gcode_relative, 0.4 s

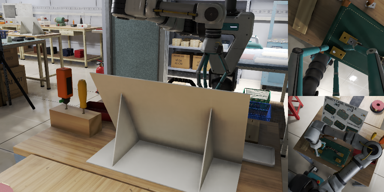R 339 4 908, 0 0 -100, 4 -100 0, 50, tips 0 -32 199, 27 16 199, -27 16 199. Camera 1371 243 1222, -84 -43 -32, -46 89 1

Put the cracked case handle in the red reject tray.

G91 G1 X1.9 Y-4.0 Z30.0 A0.1 B0.0 C-7.6 S49.9
